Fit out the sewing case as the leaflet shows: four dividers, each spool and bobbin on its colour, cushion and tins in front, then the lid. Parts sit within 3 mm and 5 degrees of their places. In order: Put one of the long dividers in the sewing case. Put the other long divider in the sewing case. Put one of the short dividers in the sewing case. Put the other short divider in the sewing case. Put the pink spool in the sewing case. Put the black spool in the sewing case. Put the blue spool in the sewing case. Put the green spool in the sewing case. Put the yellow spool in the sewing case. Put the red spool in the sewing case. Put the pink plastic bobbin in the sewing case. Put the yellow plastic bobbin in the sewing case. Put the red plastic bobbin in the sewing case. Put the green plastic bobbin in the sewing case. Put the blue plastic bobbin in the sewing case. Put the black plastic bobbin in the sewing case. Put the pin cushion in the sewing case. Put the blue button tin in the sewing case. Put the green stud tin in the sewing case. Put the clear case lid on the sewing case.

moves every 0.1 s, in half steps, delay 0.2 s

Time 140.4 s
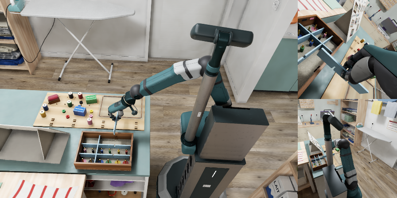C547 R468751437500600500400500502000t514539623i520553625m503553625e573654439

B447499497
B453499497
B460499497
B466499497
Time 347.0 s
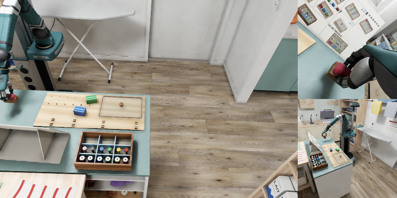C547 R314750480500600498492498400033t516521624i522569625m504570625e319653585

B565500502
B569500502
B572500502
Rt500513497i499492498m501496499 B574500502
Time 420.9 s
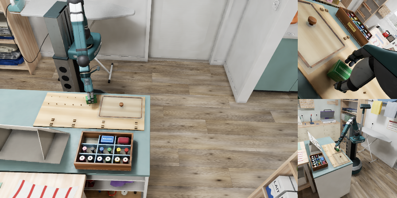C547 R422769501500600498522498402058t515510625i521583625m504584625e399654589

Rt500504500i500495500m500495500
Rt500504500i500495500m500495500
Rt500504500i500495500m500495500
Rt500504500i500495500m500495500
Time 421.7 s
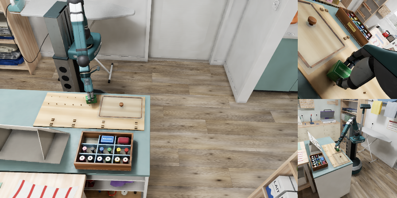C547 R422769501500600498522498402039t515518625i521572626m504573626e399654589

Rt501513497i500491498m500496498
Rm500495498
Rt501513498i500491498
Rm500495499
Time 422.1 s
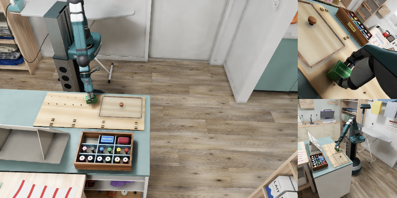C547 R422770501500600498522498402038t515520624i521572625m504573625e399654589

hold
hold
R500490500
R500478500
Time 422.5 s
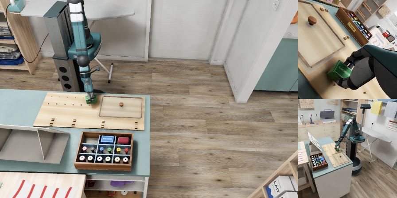C547 R422770501500600498522498402037t515520624i521572625m504572625e399654589

R499462499
R501448493501500501500
R510444479504498501500
R517446466507498501500
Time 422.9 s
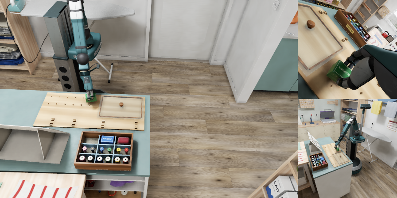C547 R422763500500600499522499402037t515520624i521572625m504572625e398652593

R520456461508498503500
R517464463507498501500
R514476475504498501500
R510486485
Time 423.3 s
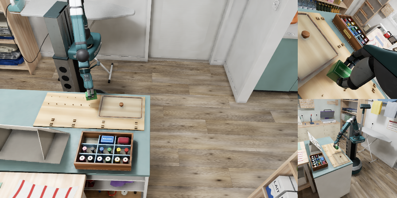C547 R426753493499600504523504403037t515520624i521572625m504572625e399653592

hold
R501496499
hold
hold
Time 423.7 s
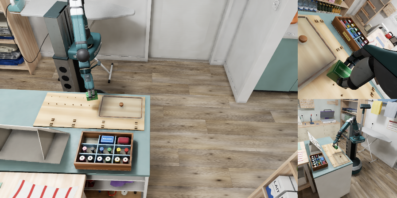C547 R427751491499600505524505403037t515520624i521572625m504572625e399653590

B501500499
B507500493
B520500481
R501500499 B535499466
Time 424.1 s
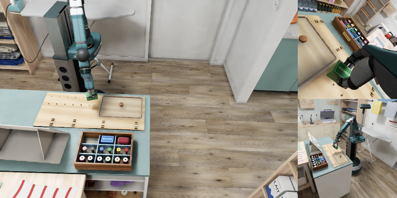C547 R427751491499600505523505403037t515520624i521572625m504572625e400653590

B547498453
B556497445
R499500499 B562497441
B564496440
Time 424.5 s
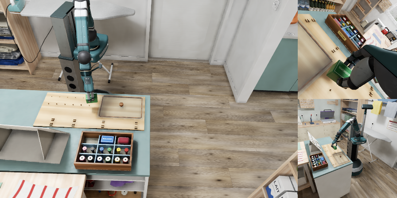C547 R428751483499600505512505401037t515520624i521571625m504572625e413653584

B561496441
B555497447
B546498458
B535499469
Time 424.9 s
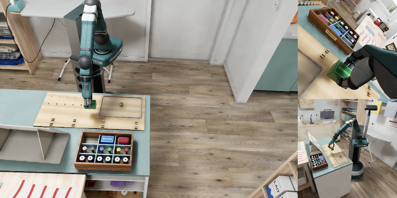C547 R427751471500600505495505400037t515520624i521571625m504572625e429653574

B520499482
R499498501
hold
hold
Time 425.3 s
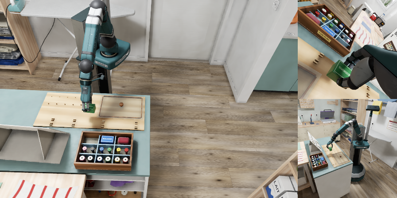C547 R427751466500600505488505401037t515520624i521571625m504572625e435653569

hold
hold
hold
R503500492
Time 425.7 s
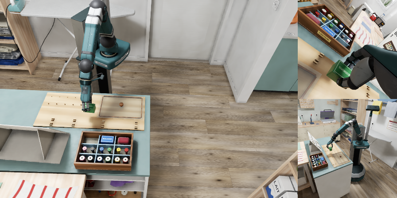C547 R427751466500600505489505401037t515520624i521571625m504572625e435653569

R504500479503498500500
R509500458504498499500
R512500438504498499500
R515500421507496499500
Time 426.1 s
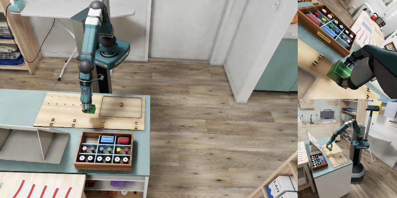C547 R428751462501600506489506401037t515520624i521571625m504572625e435655565

R515500410508494500500
R515500401508496500500
R513500400508496500500
R515498404507496499500
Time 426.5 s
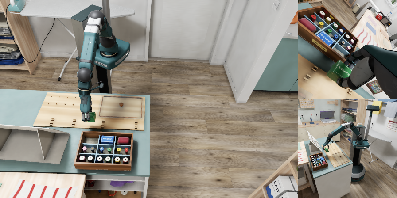C547 R431751444501599513493513401037t515520624i521571625m504572625e435666550

R515498412506496500500
R513504422506498500500
R510514436504498499500
R507526462
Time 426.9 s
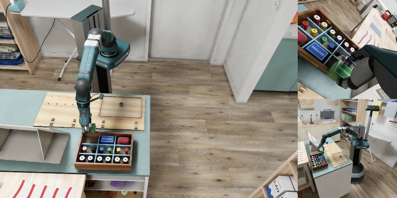C547 R433752426501598519495519402037t515520624i521571625m504572625e436686533

R506532483
R501530496
R499530499
R499524499500500500500
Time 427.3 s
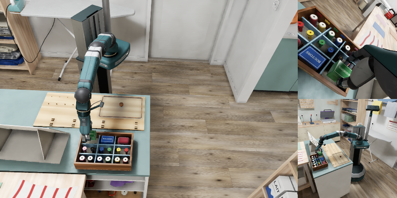C547 R435758421501598520496520402037t515520624i521571625m504572625e436696528

R500516500
R501508499
hold
hold
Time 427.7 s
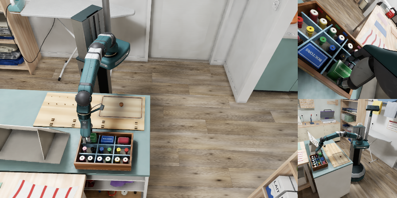C547 R434762421501598520496520402037t515520624i521571625m504572625e436697527

hold
R500504500
R499510499
R497514500
R494516500
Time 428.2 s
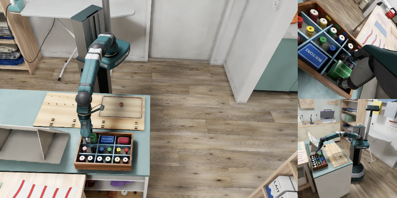C547 R435763421501598520496520402037t515520624i521571625m504572625e436698527

R496516501
R497514500
R499506499
hold
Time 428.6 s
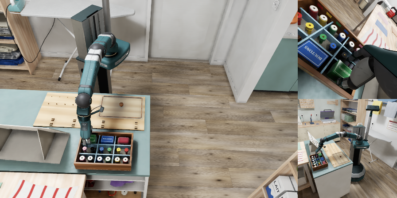C547 R434766421501598520495520402037t515520624i521571625m504572625e436699527

hold
hold
Rt501507499i499496499m500497499
R500500500t500499500i500499500m500499500
Rt500498500i500502500m500502500
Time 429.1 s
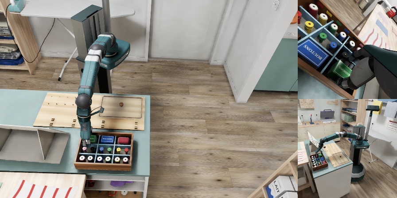C547 R434767420501598520495520402037t515520624i521571625m504572625e435699526

Rt500498500i500503500m500503500
Rt500499500i500503500m500503500
hold
hold
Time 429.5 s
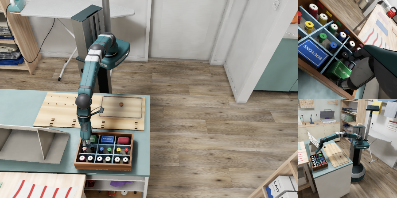C547 R434766420501598520495520402042t515517624i521573625m504575625e436699526

hold
R504498499t500503500m500499500
R509496494t500508499i500497500m500498500
R511498492503498500500t501512498i500494499m500497499
R510502493506498500500t501513498i500492499m500496499
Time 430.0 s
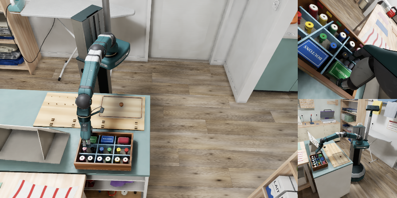C547 R434766420501598520495520402039t515520624i521574625m504574625e436700526

R507504499t500501501i500497501m500496501
R504500504i500499501m500497501
R503498506t499496501i500502501m500501501
R501500504t500505499i500496499m500499499
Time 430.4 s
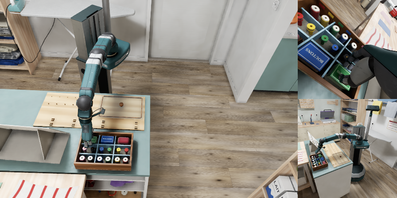C547 R436766420501597523496523403027t516527624i521569625m504570625e436704525

R500502503t500499500i500499500m500498500
R500500506m500498500
R499498504
Ri500501500
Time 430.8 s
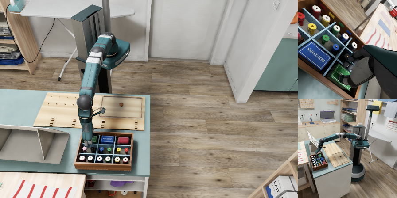C547 R436767420501597523496523403026t515527624i521567625m504569625e436702525

hold
hold
R500496497
R500492494t500499500i500501500m500501500
R501482496497500500500
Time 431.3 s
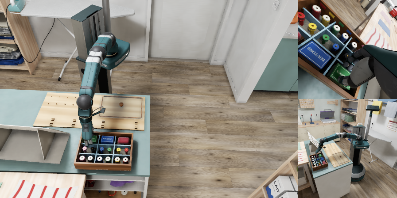C547 R436766421501597522496523403028t515525624i521568625m504569625e436702525

R504470501494500500500t500497500i500503500m500503500
R506458506492500500500
R507458504492500500500t500497500i500503500m500503500
R504466501494500500500
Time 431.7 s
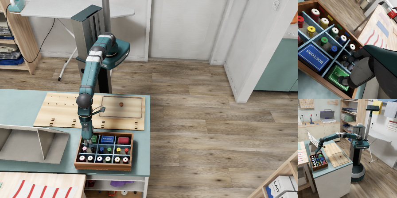C547 R436762420501598520496520402032t515523624i521570625m504571625e437697527

R501478501497500500500t500499500m500501500
R500488500
hold
R500500500
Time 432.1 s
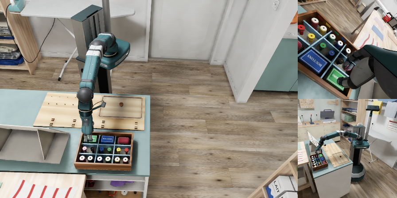C547 R437755420501599516496516401036t515521624i521573625m504573625e437693529

hold
R500500503
R501500510499500501500
R501498521t500499500
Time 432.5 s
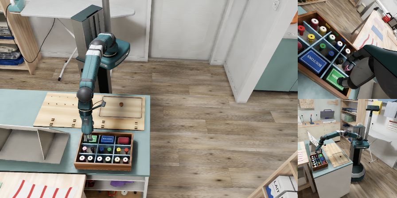C547 R437755420501599516496516401036t515521624i521573625m504573625e437693529

R504496541497498500500
R508496559496498501500i500501500m500501500
R512498581494498500500t500499500
R515500598494498500500t500499500i500502500m500502500
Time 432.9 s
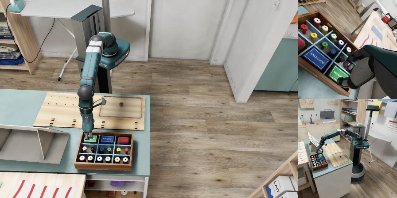C547 R438755426500599515497515401037t515521624i521573625m504573625e437681536

R518504609
R519506613497498500500t500498500
R521506612496496499500
R521504612494496500500t500498500i500501500m500501500
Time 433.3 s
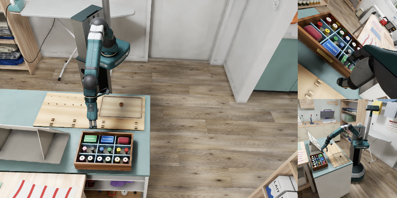C547 R441755446500599510498510401040t515520624i521574625m504575625e439663553

R521510609497496500500
R519516608497496500500i500502500m500502500
R516516605497496500500t500499500
R515512603497496500500
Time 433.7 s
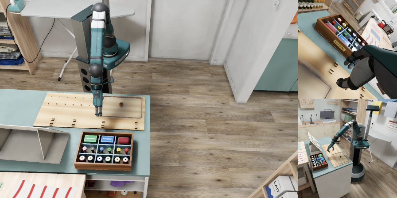C547 R444757469500600505501505400042t515518624i521575625m504575625e440653570

R514508593497496500500t500499500
R515508578497496500500
R512508561497498500500
R511506548499498499500
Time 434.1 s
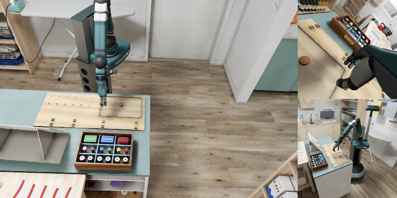C547 R447759489499600501504501400044t515517624i521577625m504577625e440647584

R508504534
R506502520500498500500
R503502509
hold
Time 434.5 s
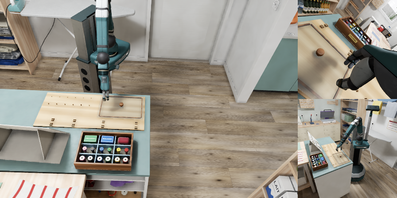C547 R449760498500600500505500400045t515517624i521577625m504577625e440646590

R501500501
hold
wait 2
B501500503
B502500514
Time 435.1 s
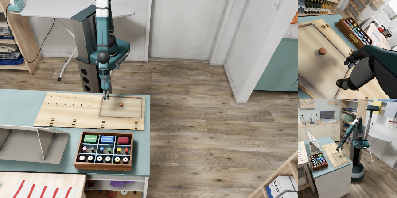C547 R449760499500600500506500400045t515517624i521577625m504577625e440646590

B503500530
B504500545
B506500557
R503500500 B507500568
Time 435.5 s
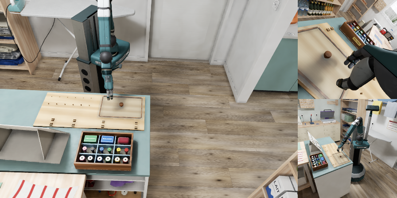C547 R458760500500600500513500401045t515517624i521577625m504577625e443646591

R503500500 B508501576
B508501579
B509501578
B508500575
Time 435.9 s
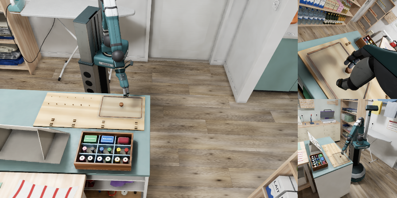C547 R483760508500600500532500405045t515517624i521577625m504577625e450646594

B508500568
B506500557
B505500544
R500500500 B504500529
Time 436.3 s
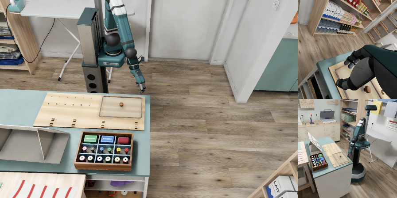C547 R504760520500600500550500413045t515517624i521577625m504577625e456646597

B504500512
R499500499 B511500502
B525500499
B540500503
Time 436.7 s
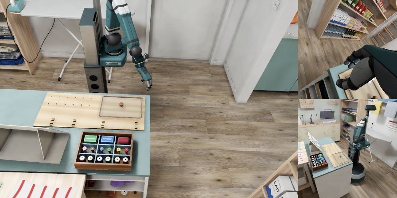C547 R510760523500600500554500416045t515517624i521577625m504577625e458646599

B549501507
B549501507
B541501506
B525501505
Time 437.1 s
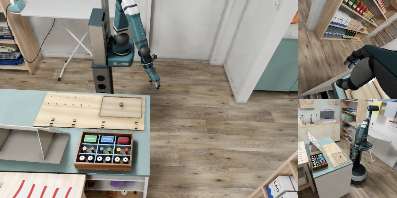C547 R528760523500600500553500415045t515517624i521577625m504577625e476646599

B510501502
B502501492
B502501477
B505501463
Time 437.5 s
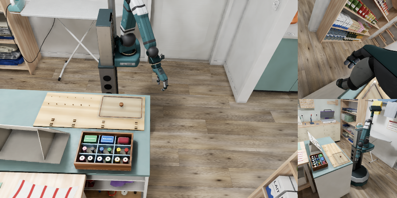C547 R535760524500600500554500416045t515517624i521577625m504577625e483646599

B507500452
R499500499 B509500444
B510500436
B511500429
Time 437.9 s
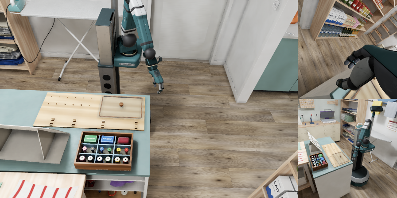C547 R526760515500600500542500409045t515517624i521577625m504577625e484646596

B512500423
R499500499 B512500420
B513500419
B513500419
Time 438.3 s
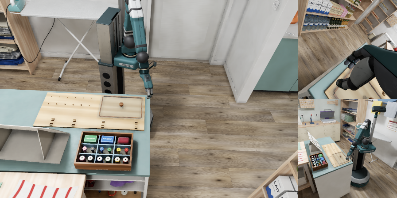C547 R508760502500600500522500402045t515517624i521577625m504577625e485646591

B512500420
B511500424
B511500430
B510500438
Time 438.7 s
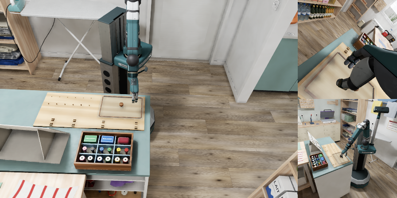C547 R487760494500600500499500400045t515517624i521577625m504577625e485646585

B508500447
B507500458
B505500470
R503500500 B503500482
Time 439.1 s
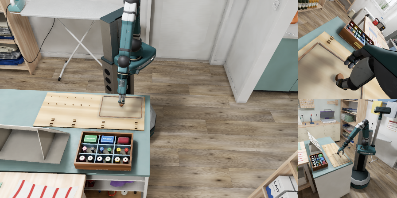C547 R472760491500600500484500401045t515517624i521577625m504577625e484646582

hold
hold
hold
R503508500 B500500500
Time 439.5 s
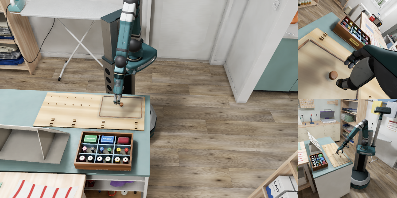C547 R469760490500600500480500402045t515517624i521577625m504577625e483646581

R507516501500498500500
R513528501500496500500
R516536502
R513540501500498500500
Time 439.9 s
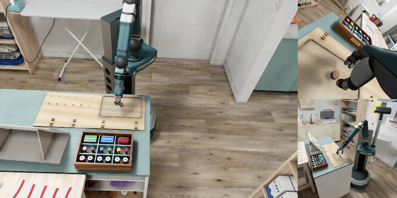C547 R470764490500600500482500402045t515517624i521577625m504577625e483646579

R507538501
R503528500
R501518501500500500500
hold
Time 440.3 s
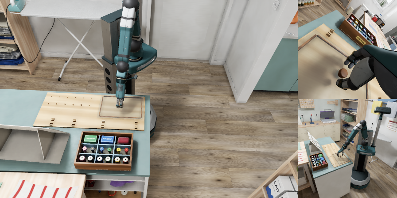C547 R472771491500600500483500401045t515517624i521577625m504577625e482648572

hold
hold
Rt500505500i500495500m500495500
hold
Ri500495500m500495500
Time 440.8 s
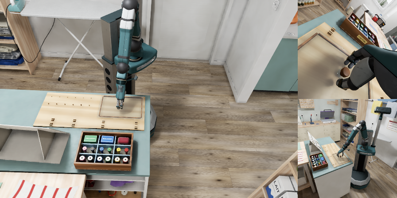C547 R472772491500600500483500401044t515517624i521577625m504577625e482648571

Rt500504500i500495500m500495500
Rt500504500i500495500m500495500
Rt500504500i500495500m500495500
Rt500504500i500495500m500495500
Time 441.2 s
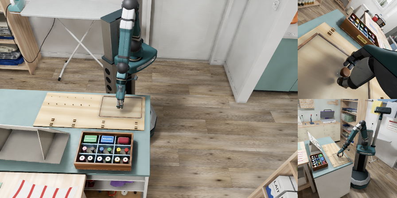C547 R472772491500600500483500401032t515523624i521570625m504570625e482648571

Rt500504500i500495500m500495500
Rt500504500i500495500m500495500
Rt500505500i500497500m500499500
Rt500505500i499500500
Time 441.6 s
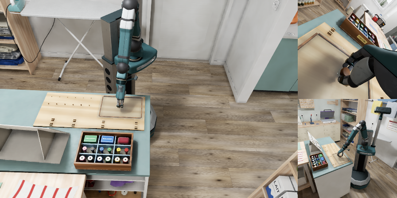C547 R472772491500600500483500401022t515527624i521564626m504565626e482648571

Rt501508498i499493498m500496498
Rt502516495i499487496m501492497
Rt502517494i500486495m501491497
Rt501517494i499486495m501491497
hold
Ri499488496
